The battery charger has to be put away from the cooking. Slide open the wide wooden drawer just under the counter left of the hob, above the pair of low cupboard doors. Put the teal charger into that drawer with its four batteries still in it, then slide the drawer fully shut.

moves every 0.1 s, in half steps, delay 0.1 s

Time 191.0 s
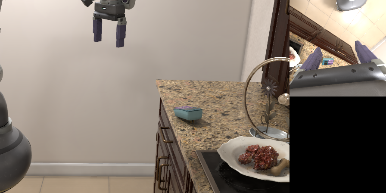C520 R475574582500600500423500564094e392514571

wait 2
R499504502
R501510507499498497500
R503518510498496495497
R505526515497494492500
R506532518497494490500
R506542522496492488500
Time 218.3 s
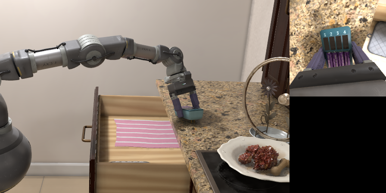C520 R554645613534586462416510447071e458585599

hold
hold
hold
hold
R498502499
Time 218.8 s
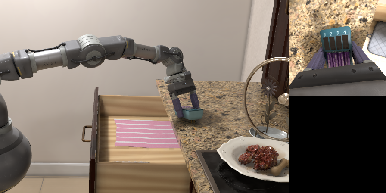C520 R554645613534586462416510447071e458585599

R498498499
R498492499
R497484501
R496474500
R491466501
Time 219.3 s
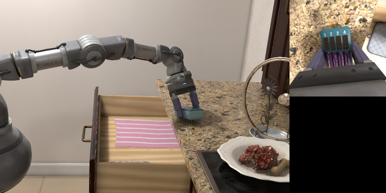C520 R554644613533586461416509447071e458584600

R487460501
R480454502
R469454502502504501500
R457454504502506501500
R444458505499512502500
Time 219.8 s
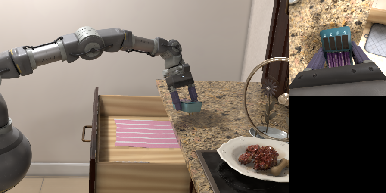C520 R550637613533586461415509447071e455573598

R433464505499514502500
R423472507498518504500e471434492
R421478509498520504500
R420486510498524504500
R422494511498526504500
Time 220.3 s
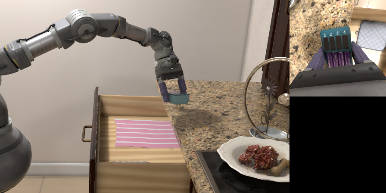C520 R538631614529586458411508456071e450561597

R422502511498526504500
R422508511500526504500
R427518513500526504500
R432526513498524504500
R436536513498522504500
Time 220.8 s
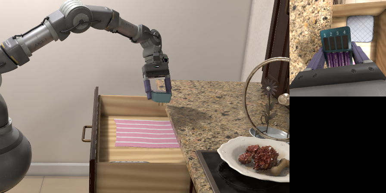C520 R523632617519586454404506472071e445554598

R442542511498520504500
R448550507499518502500
R453556504499516502500
R457560504
R462564502499508502500
